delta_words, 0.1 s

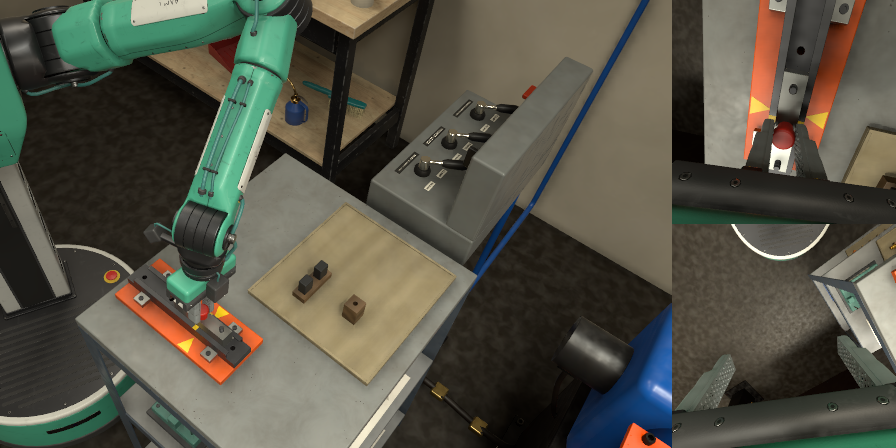R -522 728 445, 0 100 0, 89 0 46, 110. L -136 911 531, -7 99 -8, 60 11 79, 22. Camera 990, 8 77 63, 99 -11 0

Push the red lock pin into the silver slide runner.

R right 0 tipaway 0 L down 2 away 1 tipaway 1 open 14
